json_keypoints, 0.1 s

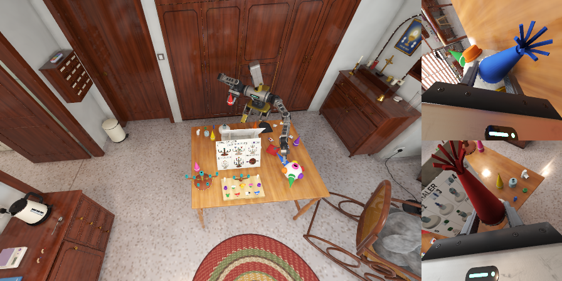R 464 -125 353, 71 0 -71, 0 -100 0, 52. L 674 607 94, 64 46 -61, -72 9 -68, 53. Base. Camera 1775 597 1517, -51 -39 -77, -57 82 -4
{"right": {"points": [378.5, -125.4, 437.8, 463.5, -89.3, 353.2, 463.6, -161.2, 353.2]}, "left": {"points": [597.7, 551.8, 167.7, 648.2, 610.7, 69.2, 700.7, 603.9, 118.9]}, "base": [0.0, 0.0, 0.000]}

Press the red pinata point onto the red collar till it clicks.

{"right": {"points": [378.3, -125.4, 437.9, 463.4, -94.2, 353.3, 463.4, -156.4, 353.3]}, "left": {"points": [595.5, 547.2, 168.3, 649.7, 605.5, 73.3, 694.8, 599.7, 115.8]}, "base": [-0.1, 0.0, 0.000]}
